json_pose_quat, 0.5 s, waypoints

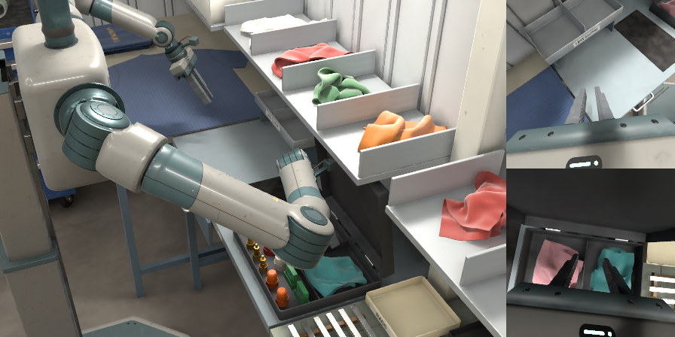R 611 -171 80, 37 -4 -93, -2 -100 4, 60. L 499 517 161, 43 -25 -86, -50 -87 0, 22. Base. Camera 7 -1286 1191, 28 77 -58, 94 -35 -2
{"right": {"position": [0.611, -0.171, 0.080], "rotation": [0.022, 0.982, -0.005, 0.190], "gripper": 0.060}, "left": {"position": [0.499, 0.517, 0.161], "rotation": [0.069, 0.932, -0.250, 0.252], "gripper": 0.022}, "base": [0.000, 0.000, 0.000]}

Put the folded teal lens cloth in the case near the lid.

{"right": {"position": [0.622, -0.208, 0.061], "rotation": [0.081, 0.978, -0.014, 0.189], "gripper": 0.046}}
